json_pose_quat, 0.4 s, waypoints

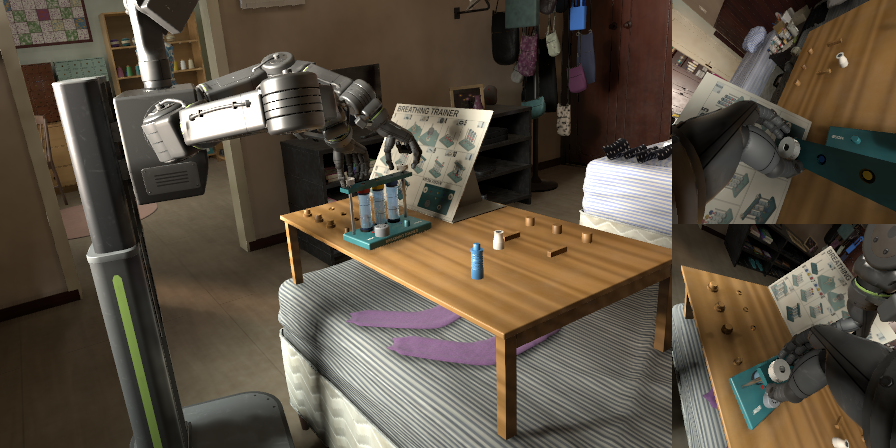R 444 -98 379, 0 0 -100, 66 75 0, 38, tips 12 14 104, 18 65 106, 3 65 105, -11 66 103, -23 67 91. L 603 -45 381, 3 5 -100, -93 36 -1, 42, tips 13 -12 105, 20 -66 106, 5 -67 106, -8 -33 55, -18 -33 50. Base. Camera 107 -1346 698, 22 92 -31, 96 -26 -10
{"right": {"position": [0.444, -0.098, 0.379], "rotation": [0.000, 0.350, 0.937, 0.001], "gripper": 0.038, "thumb": [0.012, 0.014, 0.104], "index": [0.018, 0.065, 0.106], "middle": [0.003, 0.065, 0.105], "ring": [-0.011, 0.066, 0.103], "little": [-0.023, 0.067, 0.091]}, "left": {"position": [0.603, -0.045, 0.381], "rotation": [0.025, -0.566, 0.824, 0.013], "gripper": 0.042, "thumb": [0.013, -0.012, 0.105], "index": [0.020, -0.066, 0.106], "middle": [0.005, -0.067, 0.106], "ring": [-0.008, -0.033, 0.055], "little": [-0.018, -0.033, 0.050]}, "base": [0.000, 0.000, 0.000]}

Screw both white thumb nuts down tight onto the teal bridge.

{"right": {"position": [0.443, -0.098, 0.378], "rotation": [0.000, 0.128, 0.992, -0.001], "gripper": 0.031, "thumb": [0.013, 0.018, 0.104], "index": [0.018, 0.060, 0.106], "middle": [0.003, 0.062, 0.105], "ring": [-0.011, 0.059, 0.102], "little": [-0.023, 0.060, 0.091]}, "left": {"position": [0.603, -0.043, 0.377], "rotation": [-0.001, -0.739, 0.673, -0.001], "gripper": 0.028, "thumb": [0.013, -0.019, 0.105], "index": [0.020, -0.061, 0.106], "middle": [0.005, -0.060, 0.105], "ring": [-0.008, -0.034, 0.055], "little": [-0.017, -0.033, 0.050]}}
